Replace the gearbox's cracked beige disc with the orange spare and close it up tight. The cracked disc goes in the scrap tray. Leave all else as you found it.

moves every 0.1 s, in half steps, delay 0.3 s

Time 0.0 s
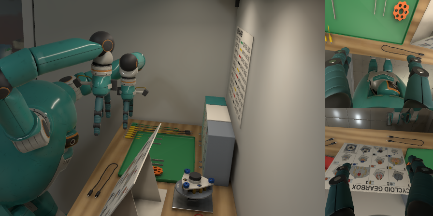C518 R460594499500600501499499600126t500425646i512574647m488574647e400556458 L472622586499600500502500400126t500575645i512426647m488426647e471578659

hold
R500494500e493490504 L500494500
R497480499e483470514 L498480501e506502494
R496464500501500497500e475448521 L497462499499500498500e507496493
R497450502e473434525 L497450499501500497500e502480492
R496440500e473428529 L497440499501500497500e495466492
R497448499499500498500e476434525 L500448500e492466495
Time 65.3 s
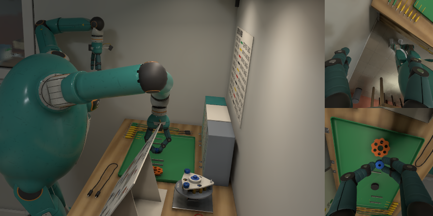C518 R499648575500600500400500491012t500485645i512514646m488513646e498558507 L421597693499600500535500406126t500575645i512426647m488426647e350551709

R452560542502524500500e518536566
R472558521502518500500t500508497i500493497m500495498
R487546507t500509496i500492497m500494498
R496530501t500506498i500494498m500496499
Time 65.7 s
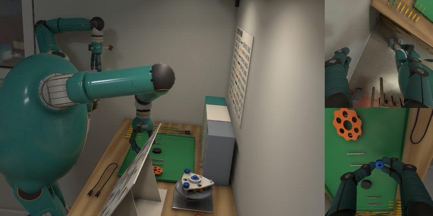C518 R485660589500600499401500513012t500485645i512514646m488513646e503565526 L421598694499600500535500406126t500575645i512426647m488426647e349552709

R500516500
hold
hold
hold
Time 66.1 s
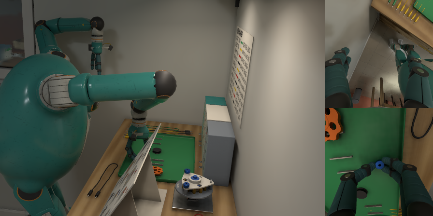C518 R483667590500600500401500517012t500485645i512514646m488513646e504570529 L421597693499600500535500406126t500575645i512426647m488426647e349552709

Rt500503499i500497499m500498499
Rt500501500i500499500m500499500
Rt500498500i500502500m500502500
Rt500497500i500503500m500503500
Rt500496500i500504500m500504500
Rt500494500i500507500m500507500
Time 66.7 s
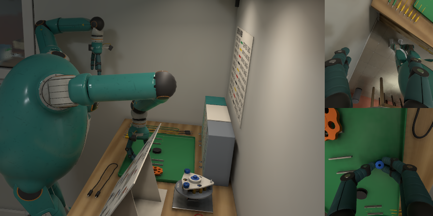C518 R484667590500600500401500516013t500484646i512515647m488514646e504570529 L421597693499600500535500406126t500575645i512426647m488426647e349552709

Rm500507500
hold
hold
Rt500499500
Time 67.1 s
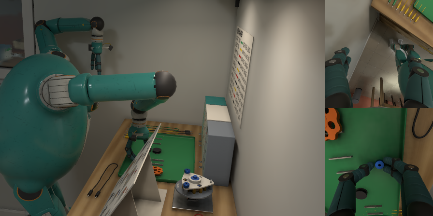C518 R484667590500600500401500516024t500479646i512520647m488519646e504570529 L421597693499600500535500406126t500575645i512426647m488426647e349552709

hold
R500498500
R500492500
R500478500
R508458498500506500500
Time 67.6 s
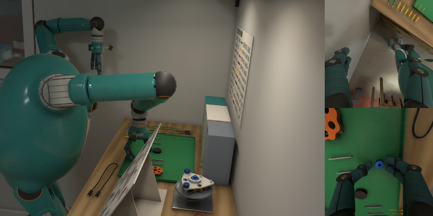C518 R484667590500600500401500516030t500476646i512523647m488523646e504570529 L421597693499600500535500406126t500575645i512426647m488426647e349552709

R521432495500516500500
R540416485500524500500e484444457
R557410470500530500500e478444440
R571416454500534502500e472456426
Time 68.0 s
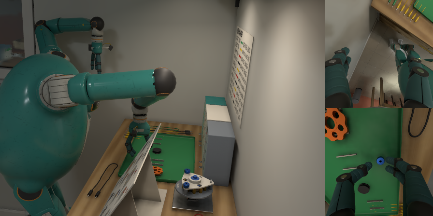C518 R486658589500600500402500522030t500476646i512523647m488523646e503564525 L421597693499600500535500406126t500575645i512426647m488426647e349552709

R579426442500536502500
R583438433500538500500
R585450425498540500500
R586458420498542500500
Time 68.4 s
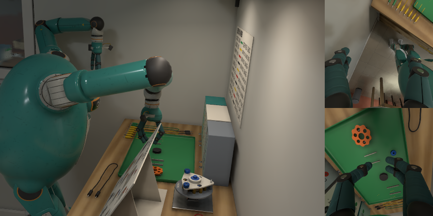C518 R501640580500600500411500545030t500476646i512523647m488523646e497554510 L421597693499600500535500406126t500575645i512426647m488426647e349551709

R585466416500542500500
R582478411500544498500
R578490406500546498500e475502456
R568506404500544500500e479504464
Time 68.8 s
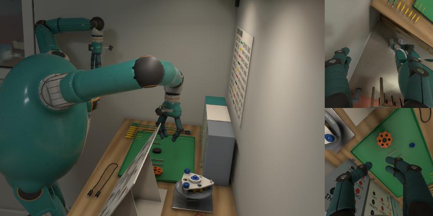C518 R520630563499600500429499571030t500476646i512523647m488523646e491553496 L421597693499600500535500406126t500575645i512426647m488426647e349551709

R552520408500540500500
R530536419498534499500
R507550435498526499500
R489554455500516500500
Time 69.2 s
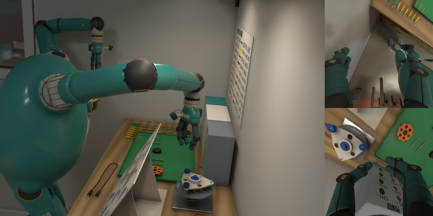C518 R534631542499600501456499590030t500476646i512523647m488523646e487555487 L421598693499600500535500406126t500575645i512426647m488426647e350552709

R483544473500508500500
R487528489
R493512497
R498502500
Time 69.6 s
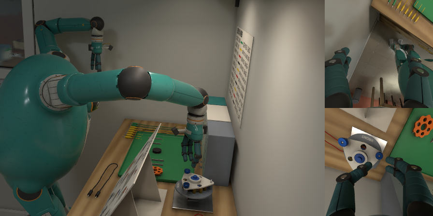C518 R534641532499600500469500595030t500476646i512523647m488523646e484558482 L421597693499600500535500406126t500575645i512426647m488426647e349552709

hold
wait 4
R499512502t500502499i500498499
R499524504t500508498i500494499m500496499
R499526502t500503499i500498499m500499500
